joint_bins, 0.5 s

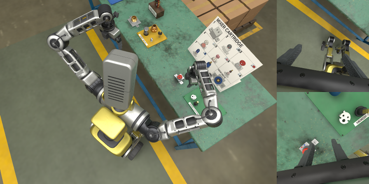R joints 127 39 -122 92 -62 83 94, 470 -209 81, 0 0 -100, -77 -64 0, 46. L joints -3 133 42 101 -38 109 -142, 295 275 288, 0 0 -100, 0 -100 0, 110. Torso joints 234. Base. Camera -89 -230 1048, 28 23 -93, 62 -78 -1

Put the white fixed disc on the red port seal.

127 151 134 140 116 138 51 107 128 128 128 128 128 128 128 255 128 128 128 128
